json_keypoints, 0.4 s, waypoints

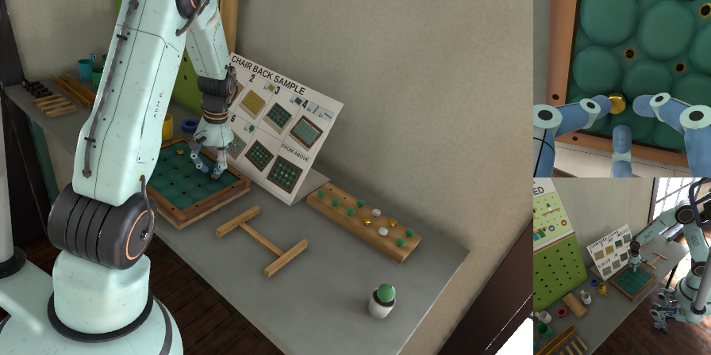R 383 102 63, -2 -1 -100, 46 89 -1, 25, tips 0 -20 146, 17 10 146, -19 11 147. Base. Camera -320 -393 678, 73 35 -59, 50 -86 12
{"arm": {"points": [385.1, 103.4, 183.2, 372.8, 82.6, 63.5, 393.7, 122.4, 62.9], "thumb": [0.0, -19.8, 146.1], "index": [17.3, 10.2, 145.9], "middle": [-18.6, 10.6, 146.6]}, "base": [0.0, 0.0, 0.000]}

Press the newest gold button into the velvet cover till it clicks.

{"arm": {"points": [389.8, 114.4, 174.8, 379.0, 93.7, 54.8, 400.9, 135.6, 54.9], "thumb": [0.0, -21.4, 146.6], "index": [18.6, 10.9, 146.9], "middle": [-18.8, 10.7, 146.6]}, "base": [-0.1, 0.0, 0.000]}
